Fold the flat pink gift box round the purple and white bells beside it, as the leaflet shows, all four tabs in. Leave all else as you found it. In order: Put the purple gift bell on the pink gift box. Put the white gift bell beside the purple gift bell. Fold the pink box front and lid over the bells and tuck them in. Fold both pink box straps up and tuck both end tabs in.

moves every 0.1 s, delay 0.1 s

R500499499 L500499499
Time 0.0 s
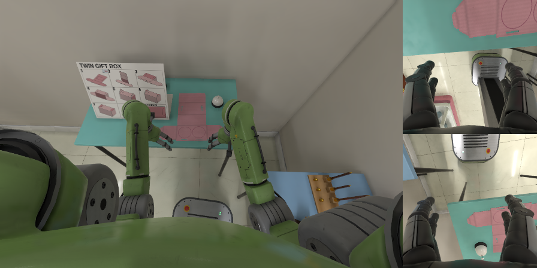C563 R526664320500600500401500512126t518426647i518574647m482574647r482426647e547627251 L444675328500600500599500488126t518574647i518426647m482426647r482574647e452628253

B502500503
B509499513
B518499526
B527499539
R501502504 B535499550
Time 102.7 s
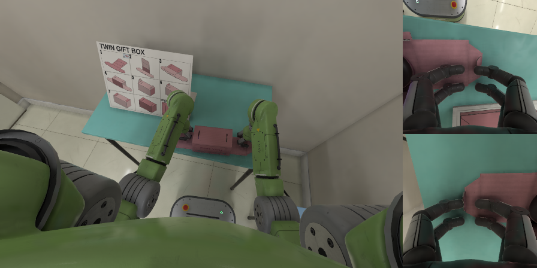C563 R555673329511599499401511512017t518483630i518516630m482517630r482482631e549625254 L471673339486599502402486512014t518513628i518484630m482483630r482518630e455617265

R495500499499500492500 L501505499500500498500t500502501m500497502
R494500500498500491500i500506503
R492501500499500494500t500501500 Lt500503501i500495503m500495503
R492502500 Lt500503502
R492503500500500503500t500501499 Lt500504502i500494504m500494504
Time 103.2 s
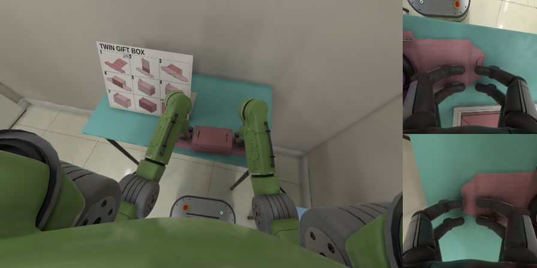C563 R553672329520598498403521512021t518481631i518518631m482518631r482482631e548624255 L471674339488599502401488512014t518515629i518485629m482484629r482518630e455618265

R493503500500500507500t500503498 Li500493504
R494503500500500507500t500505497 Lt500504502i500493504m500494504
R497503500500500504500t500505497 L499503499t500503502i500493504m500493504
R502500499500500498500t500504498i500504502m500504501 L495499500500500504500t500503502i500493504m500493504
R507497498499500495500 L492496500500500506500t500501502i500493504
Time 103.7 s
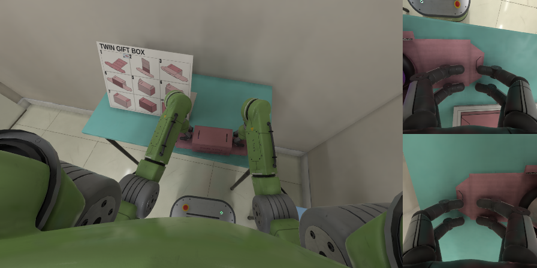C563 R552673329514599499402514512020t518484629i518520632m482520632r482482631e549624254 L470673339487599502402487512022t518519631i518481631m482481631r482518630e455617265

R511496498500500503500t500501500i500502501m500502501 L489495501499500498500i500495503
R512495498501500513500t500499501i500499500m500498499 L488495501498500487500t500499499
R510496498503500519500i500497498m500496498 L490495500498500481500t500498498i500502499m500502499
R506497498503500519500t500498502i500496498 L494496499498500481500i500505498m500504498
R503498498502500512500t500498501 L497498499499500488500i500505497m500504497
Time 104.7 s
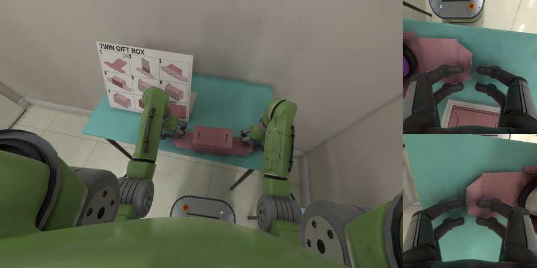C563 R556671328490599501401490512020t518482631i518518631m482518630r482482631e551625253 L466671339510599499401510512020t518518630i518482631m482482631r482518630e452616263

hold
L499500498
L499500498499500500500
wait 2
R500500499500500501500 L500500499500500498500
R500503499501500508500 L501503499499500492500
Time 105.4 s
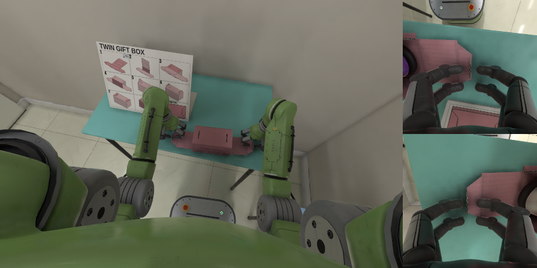C563 R556671328490599501401490512020t518482631i518518631m482518630r482482631e551625253 L466671339511599498401511512019t518518630i518482631m482482631r482518630e452616263

R500506499502500515500 L502506499498500486500
R498505499503500518500 L504505499498500482500
R495502500503500518500 L505502498498500482500
R493498500502500517500 L507498498498500483500
R492496499502500517500 L508496498498500483500t500500501
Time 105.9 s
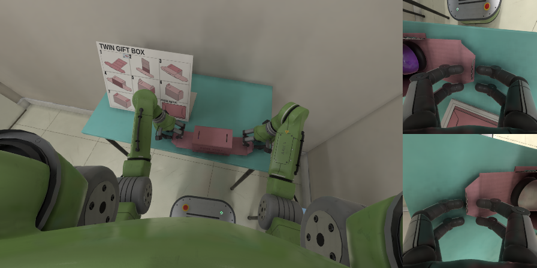C563 R554672329465593505407464511020t518482630i518518631m482518630r482482631e554627254 L468672339535593495407536512019t518518630i518482631m482482631r482518630e451616265

R492491500502500516500 L507491499498500484500
R494484500502500514500 L506484498498500486500
R492474500502500513500 L508474498498500487500
R488467500501500512500 L511467497499500488500e499492502
R483466500501500508500 L516466496499500492500e500497500
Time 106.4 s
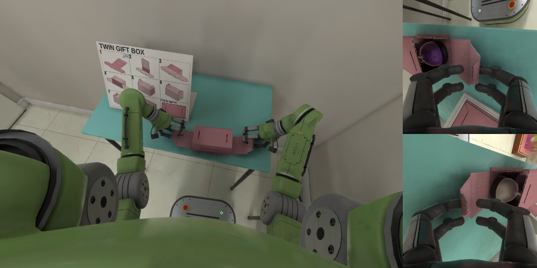C563 R549663328443582507419442510020t518482631i518518631m482518630r482482631e555625254 L473663337558581493419558510020t518518631i518482631m482482631r482518630e449613266

R479470501 L521470496e502500499
R475476502e498497501 L525476496e503502499
R474479504 L526480496t500499499
R474486503 L526486496
R475490502 L524490496i500501500m500502500r500499500
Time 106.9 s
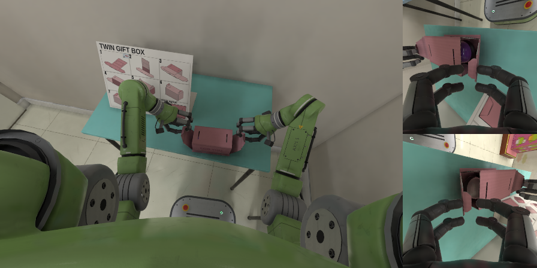C563 R538650330439579507422439509021t518482631i518518631m482518630r482482631e554623255 L485650336561579492422561510020t518518631i518482631m482482631r482518630e451612265

R478495501t500503498i500496498m500496498r500504498 L522495496t500498499i500503499m500503499r500497499
R481498501500500500500t500504498i500494497m500494498r500506498 L519498497500500500500t500496499i500506498m500505498r500495498
R487501501500500498500m500495498r500505498 L513501497501500503500t500496499i500505498
R492503501500500494500t500503499i500496499m500497499r500503499 L507502498501500506500t500497499m500504499r500496499
R495504500499500489500m500498500r500502500 L505504498502500510500t500497499i500502499m500503499
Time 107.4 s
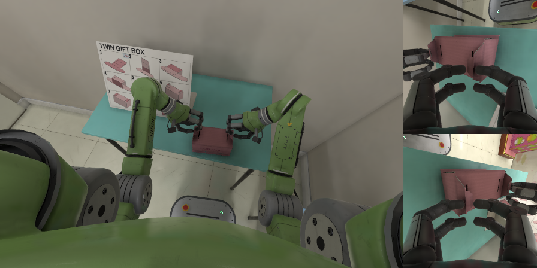C563 R529649331441580507420441509012t518485629i518513628m482513629r482487629e552625256 L494649335559581493420559510012t518515630i518487629m482486629r482513629e452613264

R496505499498500485500t500502500i500498500m500498500r500502500 L504504499502500514500i500502499
R496504499497501482500t500502501i500498500m500498500r500502500 L504504499503499518500t500498500m500502500r500498500
R497504499497501479500i500498500m500498500r500502500 L503504499503499521500t500498501i500502500m500502500r500498500e508501506
R498504499497500478500t500502501i500498500m500498500r500502500 L502503499503500522500i500502500e509502508
R498504499497500478500i500498500m500498500r500502500 L502503499503500522500t500498501i500502500m500502500r500498500
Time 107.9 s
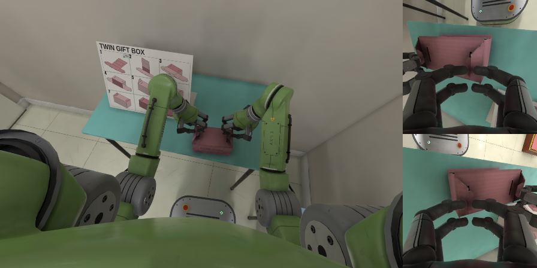C563 R528651331467594504406467512005t518488628i518510628m482510628r482490629e549620258 L495651335533594496406533512005t518511628i518490628m482490628r482510628e455613267

R498504500498500479500t500502501i500498500m500498500r500502500 L502504499503500521500i500502500m500502500r500498500
R499503499498500481500i500497500m500498500r500502500 L501504499502500520500i500502500r500498500
R500502499499500487500i500497499 L500502499502500513500t500502503i500498503m500497502r500503502
Rt500501501i500496499m500498500r500502500 Li500497503m500497502r500503502
Lt500503503i500497503
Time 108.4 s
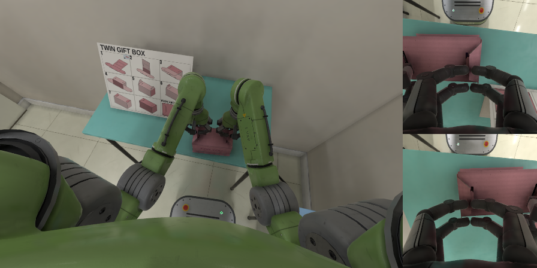C563 R528654331496600500401496512003t518491628i518509629m482508628r482492629e545616260 L495653335504600500401504512004t518510629i518490630m482490629r482510629e459612269

hold
Rt500500501i500498499m500501500r500499500 Lt500502502i500500499
Rm500501501 Li500501499
Rt500499502i500499499m500502501r500498501
R500501499500500498500m500502501 L499502499500500502500
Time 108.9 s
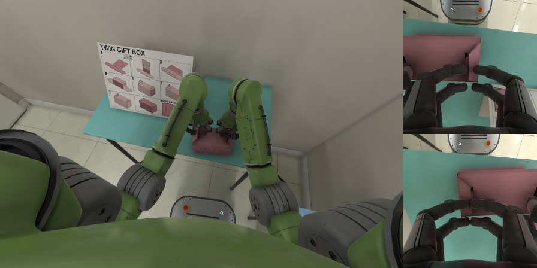C563 R528654331497600501401497512002t518491628i518509630m482508629r482492629e545616260 L495653335504600500401504512008t518512631i518488631m482489630r482511630e459612269

R500502499499500496500t500498502 L499503499500500504500t500500501
R500503499499500495500i500499500r500499501 L499503499501500505500
R501503499499500496500i500500501 L499503499501500504500
L500503499500500503500
R501501499500500499500t500499501 Lt500500501
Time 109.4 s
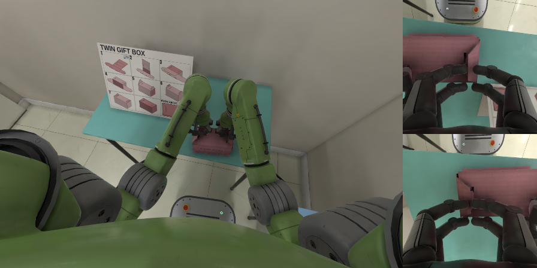C563 R528654331503600499401503512003t518490629i518509630m482510630r482491630e544615261 L494654335498600501401497512008t518512631i518488631m482489630r482511630e461612270

hold
L499502499i500501499
hold
R501502499500500499500 L499503499500500501500i500502499
R501503499500500498500 L500503499t500500501
L500504499501500501500
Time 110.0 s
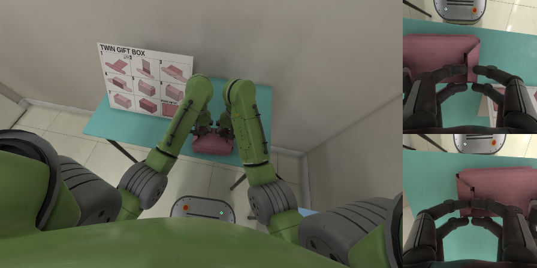C563 R528654331504600499401504512003t518490629i518510631m482510630r482490630e544615261 L494654335496600500401496513008t518512630i518488631m482489630r482511630e461612270

R500502499i500501500m500501501r500499500 L500504499
R500502499 L500504499
Li500503499
Rt500498502i500501500m500501500r500499500
Li500504498
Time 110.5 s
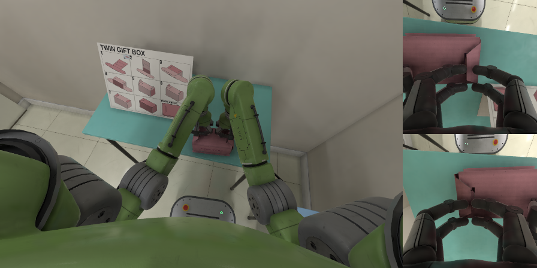C563 R528655331505600499401505512004t518490629i518511631m482510631r482490630e544615261 L495655335495600501401495512008t518511630i518487632m482489630r482511630e461612270

R500500499t500497503m500501500 L500500499t500500502
Li500505497
hold
hold
Rt500498502
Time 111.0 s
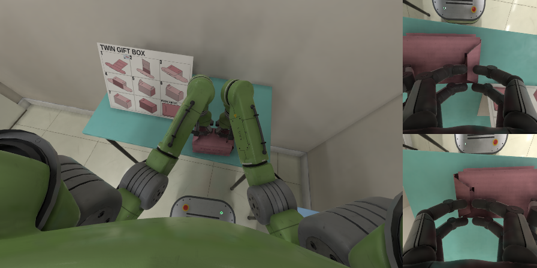C563 R528655331505600499401505512006t518489630i518511631m482511631r482489630e544615261 L495654335495600501401495512008t518512631i518488631m482489630r482511630e461612270

hold
Rt500497502
hold
R502500498 L499503499i500504497
Rt500498502 L498504499
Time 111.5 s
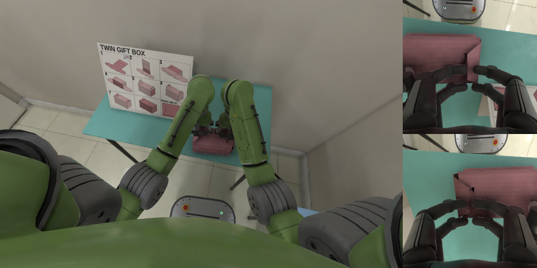C563 R528655331505600499401505512007t518488631i518511631m482511631r482489630e544615261 L495654335495600501401495512008t518512631i518488631m482489630r482511630e461612270

R501501498e501498498 L499505498
Re500497498 L499505498
R500502499t500499501 Li500505497
Rt500500501
hold
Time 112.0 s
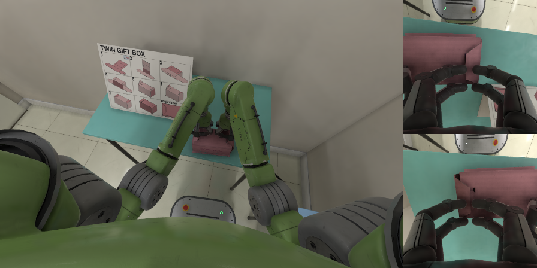C563 R528656331505600499401505512008t518488631i518511631m482511631r482489630e544615260 L495656335495600501401495512008t518511630i518488630m482489630r482511630e461613270

Li500506497
hold
Rt500499502 Li500506497
hold
hold
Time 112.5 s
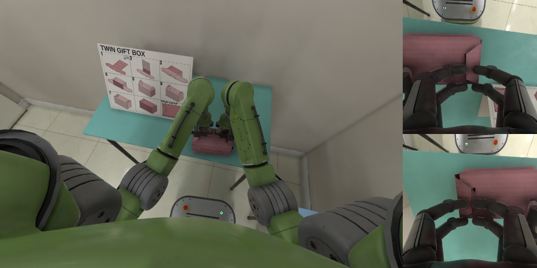C563 R528656331505600499401505512006t518489631i518511631m482511631r482489630e544615260 L495656335495600501401495512008t518511630i518488631m482489630r482511630e461613270

R499501499500500502500 L500503499499500499500i500507497
R498502499501500504500 L501504498499500496500i500507498
R496503499501500507500 L502504498499500493500
R496504499501500508500 L502505498499500492500
R497503500501500506500 L502505499499500494500i500506497
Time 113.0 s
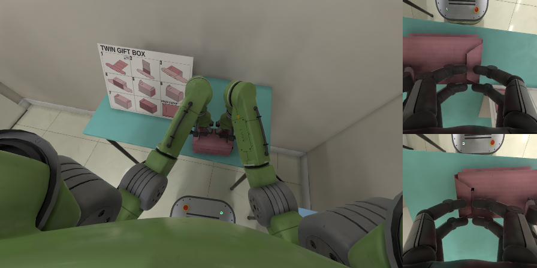C563 R527656331498600500401499512007t518489631i518511631m482511631r482489630e545617260 L496656335501600500401501513005t518512631i518491631m482489630r482511630e460614269

Li500502498
hold
Li500497501
Li500496502
R499503499500500502500 L501504498500500498500i500496502
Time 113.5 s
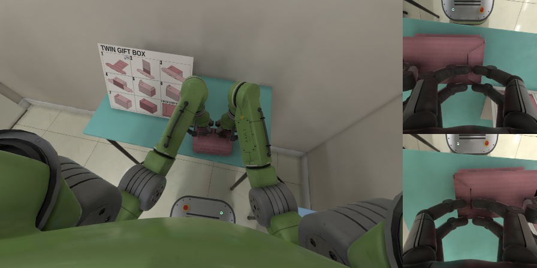C563 R527656332495600501401495512007t518488631i518511631m482511631r482489630e545617260 L496656335505600499401505513004t518511630i518491630m482489630r482511630e460614270

R499504499500500503500t500500501 L502505498500500497500
R498504499500500504500 L502505498499499496500
R498504499501500504500 L502505499499499496500t500500502
L501505499t500501503
hold
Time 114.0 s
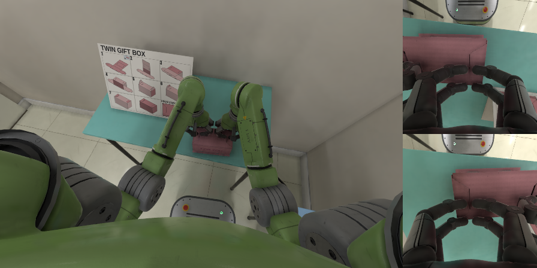C563 R526656332490599502401490512006t518489630i518511631m482511631r482489630e546619259 L497656335510600499401510512005t518510630i518489631m482489630r482511630e459614269

Rr500499501
hold
L501504499
R499498499t500499502 L501498499t500502504
R501490499t500496502i500503500m500503500r500496501 L499491499500500499500t500505503i500497500m500497500r500503500
R511481500500500502500t500489502i500508500m500508500r500491500e500496500 L489483502500500498500t500512503i500492500m500492500r500508500e497495500
R521476500501500503500t500498500i500502500m500502500r500498500e503499503 L479476505500500497500t500502499i500498500m500498500r500502500e495495502
R527478500501500503500t500496499i500506500m500505500r500495500e504502503 L473479506500500497500t500503497i500495500m500495500r500505500e494494502
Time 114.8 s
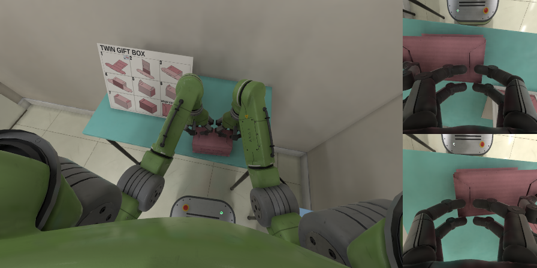C563 R528651331488599501401488512018t518482633i518516631m482516631r482484631e547617259 L494651335512599498401512512018t518519634i518485631m482484630r482516630e458612269

R529483499t500501498i500502500m500502500r500499500 L471484506t500499497i500498500m500499500r500501500
R531489499t500494499i500507500m500507500r500493500 L470490507t500506499i500493500m500493500r500507500
R532494499499500500500t500499499i500501500m500502500r500499499e504493500 L469494507t500501499i500498500m500498500r500502500e495498504
R531496499t500494500i500506500m500506500r500494500 L470495507t500505500i500494500m500494500r500506500
R530496498t500499500i500502500m500501500r500499500 L471496506t500501500i500498500m500498500r500502500
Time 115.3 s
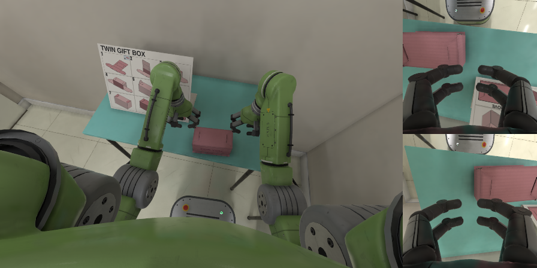C563 R544645331486599502402485512025t518479631i518520631m482521631r482480631e550612259 L479646339514599498402514512025t518521631i518480631m482480630r482520630e455610270

R529496498t500494500i500507500m500507500r500493500 L472497506t500507500i500493500m500493500r500507500
R527497498t500490501i500511501m500511501r500489501 L473497505t500510501i500489501m500489501r500511501
R517498499t500487507i500515509m500516509r500484509 L483498503t500513507i500485509m500485509r500515509
R507499499t500485514i500514514m500514514r500486514 L493498501t500515514i500487514m500486514r500514514
Rt500484514i500517513m500517513r500483513 Lt500515513i500484513m500484513r500516513
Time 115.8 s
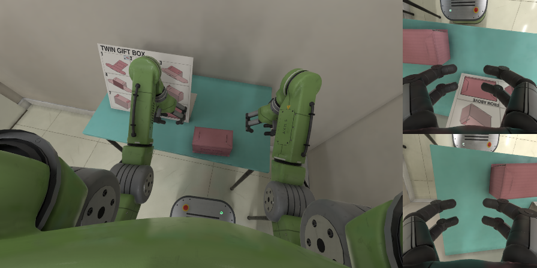C563 R556644331485599501402485512049t518468633i518532634m482532634r482468634e553610259 L468644342514599498402514512048t518532633i518468634m482468633r482532634e453609271

Rt500487508i500513507m500513507r500487507 Lt500512507i500487507m500487507r500513507
Lt500507503
Lm500496501
Rt500498499m500501500r500499500 Lt500503500
hold
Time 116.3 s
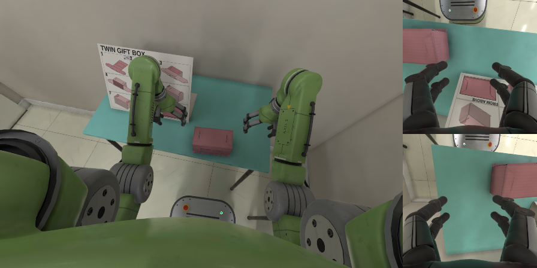C563 R556644331486599502402486512085t518450647i518551647m482551646r482449647e553610259 L467644342514599498402514512084t518550647i518450647m482449646r482550646e453609271

L500500499t500501500
hold
hold
hold
hold
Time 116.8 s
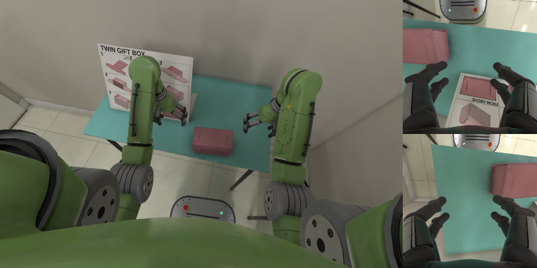C563 R556644331486599502402486512086t518449646i518551647m482551646r482449647e553610259 L467644342514599498402514512085t518551647i518450647m482449647r482550646e453609271

hold
hold
